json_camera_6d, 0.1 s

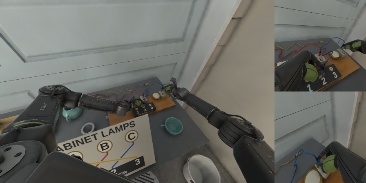R 211 -19 797, -62 16 77, 61 -52 60, 0, tips 12 36 124, 16 58 125, 7 44 66, -10 42 59, -21 41 53. L 40 88 689, 70 40 59, 21 68 -71, 0, tips 13 -35 124, 17 -57 126, 7 -44 66, -10 -42 59, -22 -40 54. Base. Head 17 46. Camera 644, 0 -70 -72
{"right": {"position": [0.211, -0.019, 0.797], "rotation": [-0.490, -0.842, -0.224, 0.611, -0.515, 0.601], "gripper": 0.000, "thumb": [0.012, 0.036, 0.124], "index": [0.016, 0.058, 0.125], "middle": [0.007, 0.044, 0.066], "ring": [-0.010, 0.042, 0.059], "little": [-0.021, 0.041, 0.053]}, "left": {"position": [0.040, 0.088, 0.689], "rotation": [0.680, -0.620, -0.392, 0.211, 0.677, -0.705], "gripper": 0.000, "thumb": [0.013, -0.035, 0.124], "index": [0.017, -0.057, 0.126], "middle": [0.007, -0.044, 0.066], "ring": [-0.010, -0.042, 0.059], "little": [-0.022, -0.040, 0.054]}, "base": [0.000, 0.000, 0.000], "head": [0.299, 0.799]}

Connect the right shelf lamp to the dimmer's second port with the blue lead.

{"right": {"position": [0.212, -0.019, 0.798], "rotation": [-0.471, -0.853, -0.225, 0.609, -0.498, 0.617], "gripper": 0.001, "thumb": [0.014, 0.042, 0.123], "index": [0.017, 0.053, 0.123], "middle": [0.007, 0.044, 0.066], "ring": [-0.010, 0.042, 0.059], "little": [-0.021, 0.041, 0.053]}, "left": {"position": [0.041, 0.088, 0.690], "rotation": [0.680, -0.620, -0.392, 0.210, 0.677, -0.705], "gripper": 0.000, "thumb": [0.014, -0.042, 0.123], "index": [0.017, -0.051, 0.124], "middle": [0.007, -0.044, 0.065], "ring": [-0.010, -0.042, 0.059], "little": [-0.022, -0.040, 0.054]}, "base": [0.000, 0.000, 0.000], "head": [0.298, 0.798]}
